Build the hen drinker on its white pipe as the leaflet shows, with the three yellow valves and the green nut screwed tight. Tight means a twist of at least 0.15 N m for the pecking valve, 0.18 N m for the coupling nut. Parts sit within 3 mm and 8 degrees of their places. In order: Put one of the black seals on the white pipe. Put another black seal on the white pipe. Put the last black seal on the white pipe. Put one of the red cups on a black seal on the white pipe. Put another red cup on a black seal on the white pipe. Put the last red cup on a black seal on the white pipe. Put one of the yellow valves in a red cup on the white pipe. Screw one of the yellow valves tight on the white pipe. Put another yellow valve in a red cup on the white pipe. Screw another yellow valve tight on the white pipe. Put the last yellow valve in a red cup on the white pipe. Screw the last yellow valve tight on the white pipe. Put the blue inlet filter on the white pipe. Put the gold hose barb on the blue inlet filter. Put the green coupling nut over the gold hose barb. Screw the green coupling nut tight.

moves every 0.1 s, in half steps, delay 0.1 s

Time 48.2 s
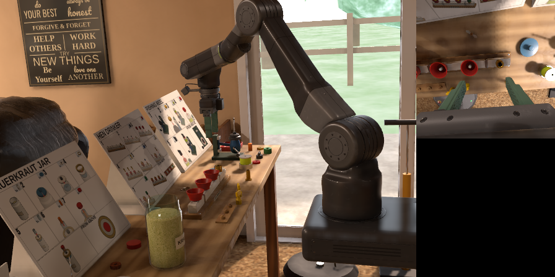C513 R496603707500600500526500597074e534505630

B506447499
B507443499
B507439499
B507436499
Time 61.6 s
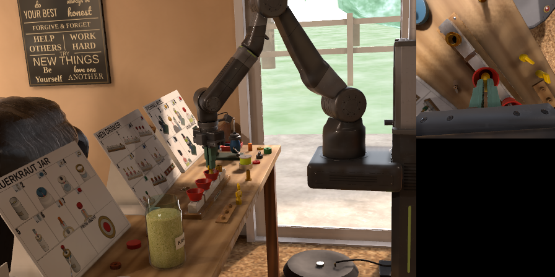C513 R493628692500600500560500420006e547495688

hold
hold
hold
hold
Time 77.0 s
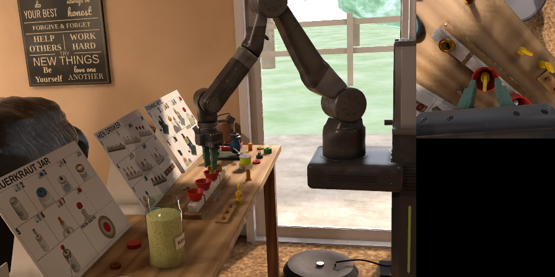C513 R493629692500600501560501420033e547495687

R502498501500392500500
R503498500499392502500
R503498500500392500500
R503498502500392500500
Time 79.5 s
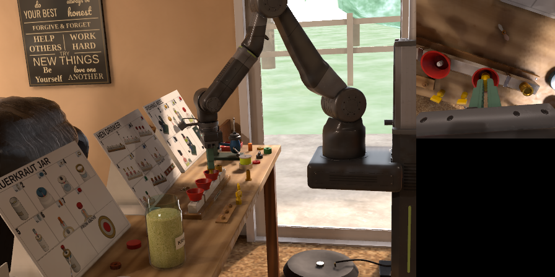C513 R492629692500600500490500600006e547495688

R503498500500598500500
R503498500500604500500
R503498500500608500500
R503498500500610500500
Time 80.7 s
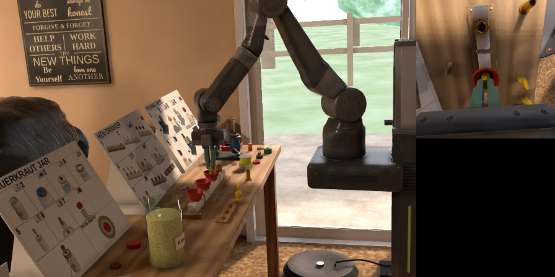C513 R493629692500600500597500475006e547495688

hold
R501498498500502500527
hold
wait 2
R503498500
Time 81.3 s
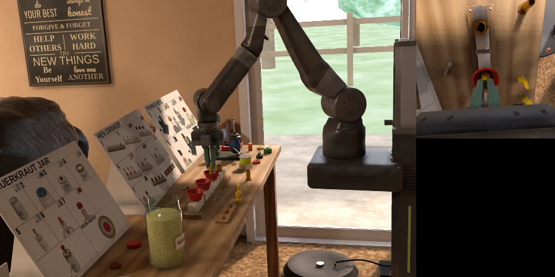C513 R493629692500600500597500474011e546495688

hold
R504496501
R507482498500496500500
R515468491500492500500
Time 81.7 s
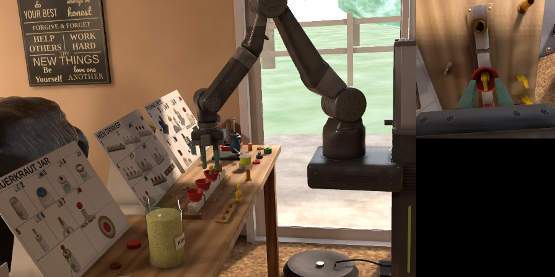C513 R493629692500600500596500474033e547495688

R539474477500484500500
R560488463499476502500
R570498456499472502500
R570506456500474500500
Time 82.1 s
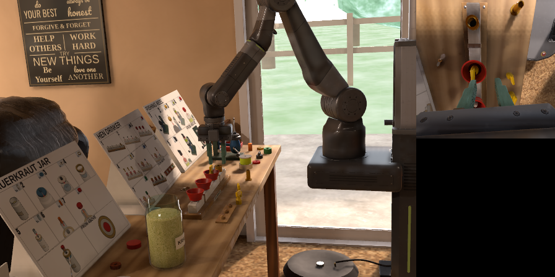C513 R500624687500600500599500485033e554490686

R560518463500476500500
R545530472500480500500
R528540484498484499500
R513542493498488499500
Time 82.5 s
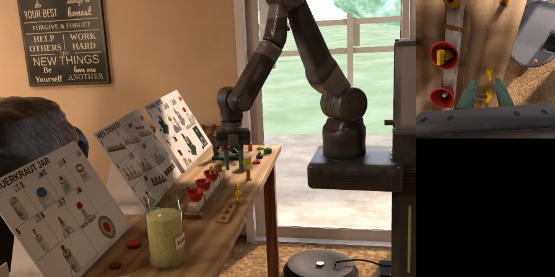C513 R513628678499600500600501504033e559489680

R506526499500494500500
hold
hold
hold
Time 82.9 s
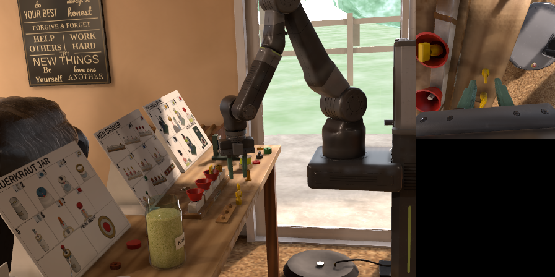C513 R515634677500600500600500510033e555492677

R502516501500510500500
R502532501500518500500
R500536500500516500500
R500530500500510500500
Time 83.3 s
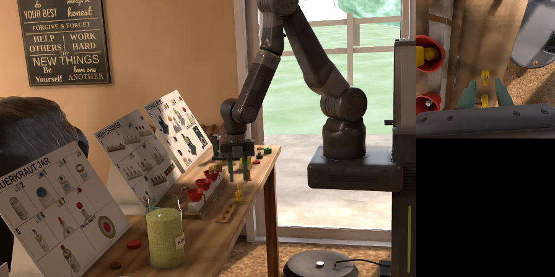C513 R515638677500600500600500503033e552494676

R502518501
hold
hold
R502498501500500500467
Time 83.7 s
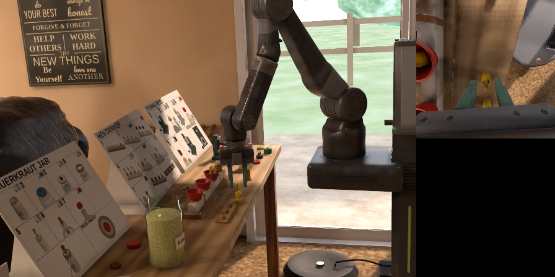C513 R514642677500600501600500498033e548497674

R502498501
hold
hold
hold
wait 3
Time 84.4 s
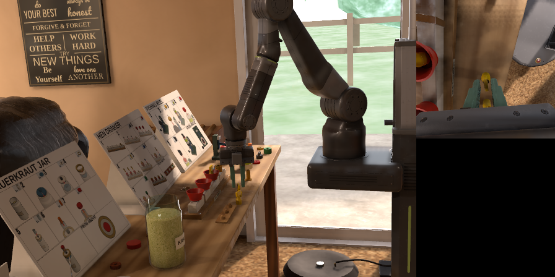C513 R514642677500600501600500498009e548497674

hold
hold
hold
hold
R502484501499476502500
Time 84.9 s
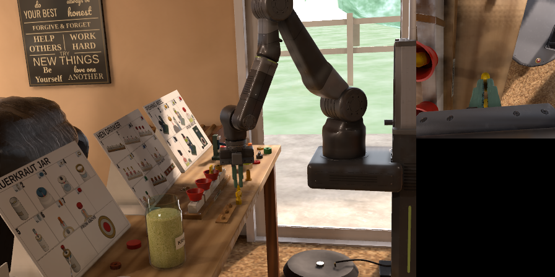C513 R514642677500600501600500498006e548497674

R500470500499450502500
R496468499500438500500
R488470496501434498500
R485474496500432500500
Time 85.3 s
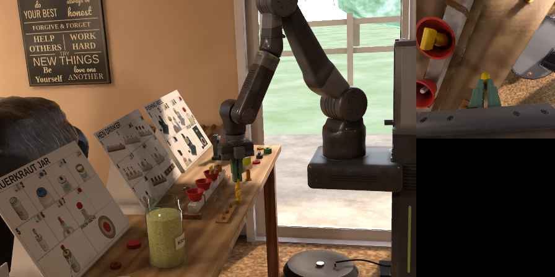C513 R513636676500600500594500535006e552494676

R484474495498432499500
R482476496500432500500
R481480495500430500500
R479480494500430500500
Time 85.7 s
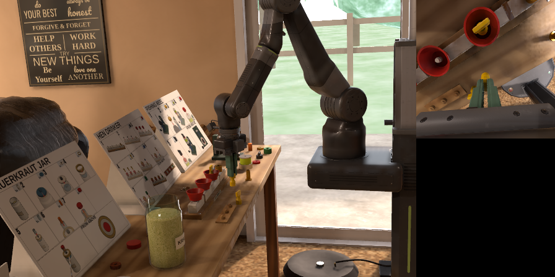C513 R509631675500600500563500578006e555492678

R478478493500432500500
R478478493500432500500
R478480493500430500500
R478480493500430500500
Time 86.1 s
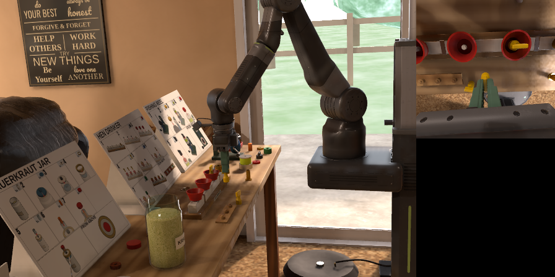C513 R504627673500600500515500599006e555491678

R478480493500432500500
R479480494500432500500
R478480495500430500500
R477480494500430500500
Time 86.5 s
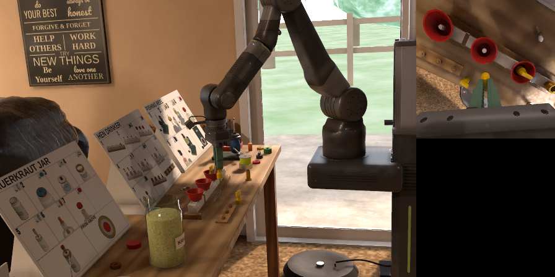C513 R499622671500600500462500593006e556491679

R478480493500432500500
R479480494500432500500
R478482495499430502500
R477484494499430502500
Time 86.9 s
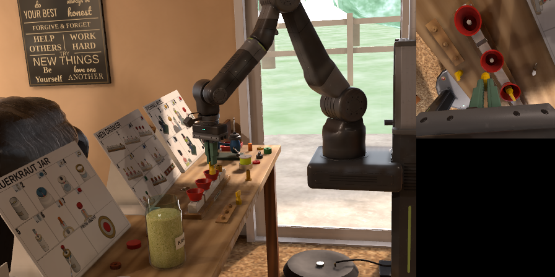C513 R493618670500600500420500560006e555491679

R476486491500432500500
R478496493500432500500
R479506494500432500500
R487520497500446500500
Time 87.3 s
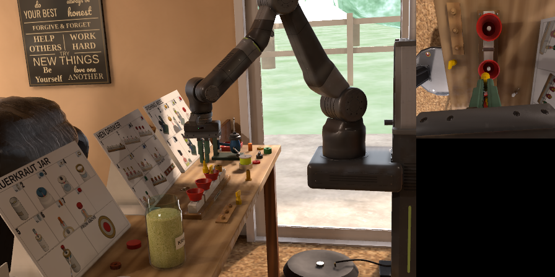C513 R488617668500600500401500512006e553492679

R496530499500462500500
R502520501499480502500
hold
hold
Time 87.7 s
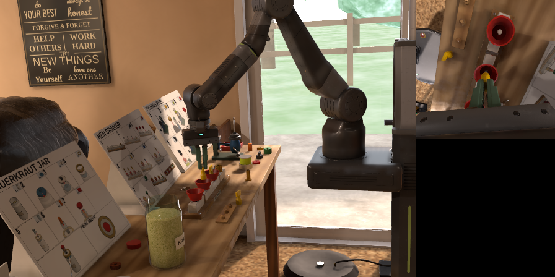C513 R486622667500600500401500487006e549495677

R502498501
R502502501
R502512501
R500524500
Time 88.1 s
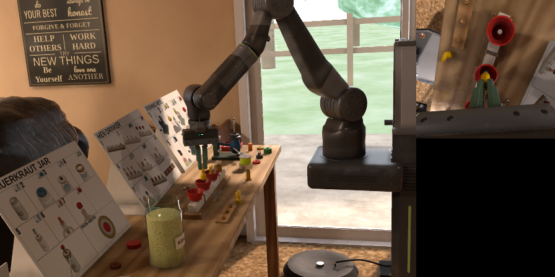C513 R486622667500600500401500487006e549495677

R500530500
R502528501500504500500
R502516501500528500500
R502508501500556500500
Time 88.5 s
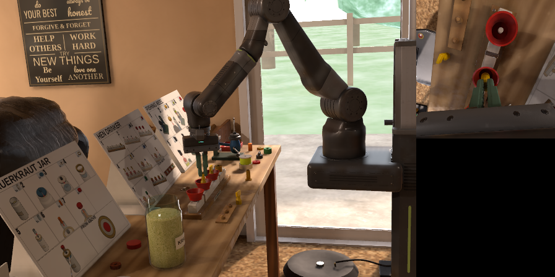C513 R486628668501600500400501492007e546498675

R500504500500582500500
R500504500500602500500
R500504500500608500500
R500504500502610501500
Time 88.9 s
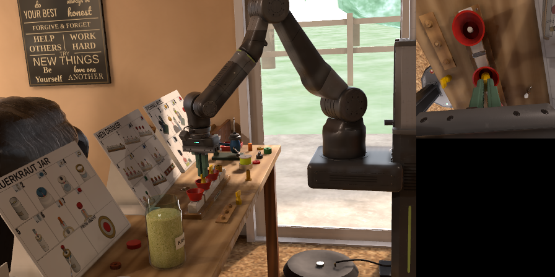C513 R486628668501600500416501554006e545499676

R500504500502610501500
R500504500500610500500
R499504502499610502500
R499504502499610502500
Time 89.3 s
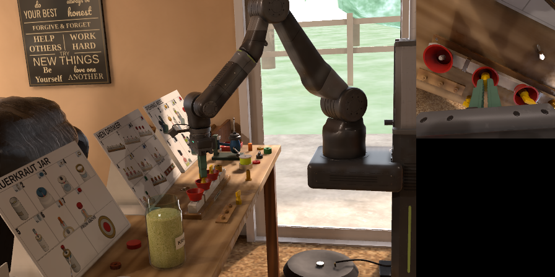C513 R486628668500600500484500599006e545499675

R500504503500610500500
R500504503500610500500
R500504503499610502500
R500504503502610501500
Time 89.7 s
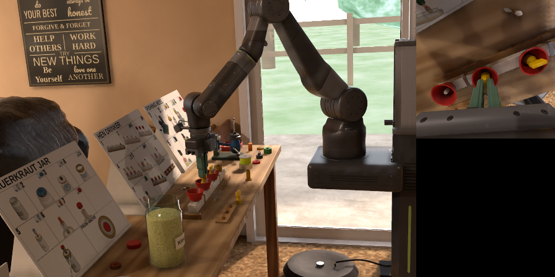C513 R486628668500600500562500578006e545499675

R500504503500610500500
R500504503500610500500
R500504503502610501500
R502504501502610501500
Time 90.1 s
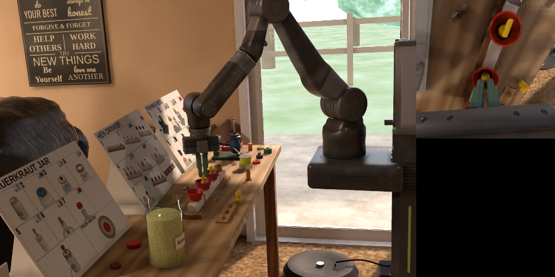C513 R486628668500600500600500506006e545499675

R503504502502610501500
R503504502500606500500
R503504502500592500500
R503504502500572500527
